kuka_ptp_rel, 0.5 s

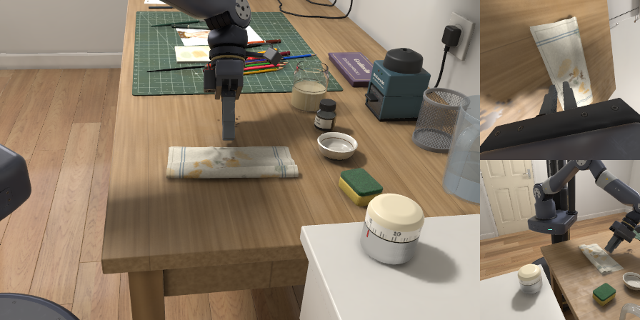R joints -73 66 54 -31 84 44, 319 471 788, 39 -46 -79, 50 -62 61, 14. Torso joints 429. Camera 780 -169 1229, -47 70 -53, 81 58 5

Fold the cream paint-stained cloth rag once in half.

PTP_REL {A1 5.91, A2 -8.21, A3 4.49, A4 12.43, A5 -4.24, A6 18.77}
GRIP(66.8)
